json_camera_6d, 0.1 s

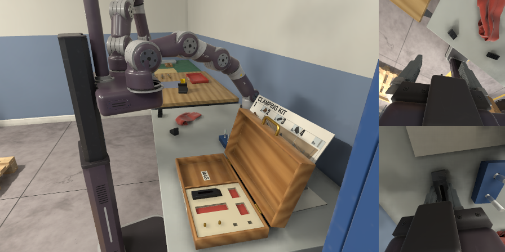R 288 58 1229, 0 92 40, -95 13 -29, 30. L -253 -300 1474, 2 91 41, 59 32 -74, 94. Base. Camera 572, -1 -91 -40
{"right": {"position": [0.288, 0.058, 1.229], "rotation": [0.322, 0.376, -0.869, -0.947, 0.132, -0.294], "gripper": 0.030}, "left": {"position": [-0.253, -0.300, 1.474], "rotation": [0.807, -0.255, 0.533, 0.591, 0.323, -0.739], "gripper": 0.094}, "base": [0.000, 0.000, 0.000]}

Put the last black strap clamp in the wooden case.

{"right": {"position": [0.289, 0.027, 1.215], "rotation": [0.322, 0.376, -0.869, -0.947, 0.133, -0.293], "gripper": 0.020}, "left": {"position": [-0.252, -0.300, 1.474], "rotation": [0.807, -0.254, 0.533, 0.591, 0.323, -0.739], "gripper": 0.094}, "base": [0.000, 0.000, 0.000]}
